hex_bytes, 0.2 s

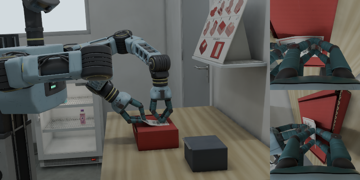R 10 333 1198, 74 67 7, -66 75 -6, 0, tips 19 -6 130, 19 6 130, -19 6 131, -19 -6 131. L 89 345 1216, 0 100 0, 100 0 9, 0, tips 19 3 129, 19 -6 130, -19 -5 131, -19 4 131. Base. Camera 433, -1 18 98, 100 5 0

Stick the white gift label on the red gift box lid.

800800800800800800FFF8007A881F7F38848368008988567F374D84E800800800800800800FF6800800800800800800800800800800800800800800800
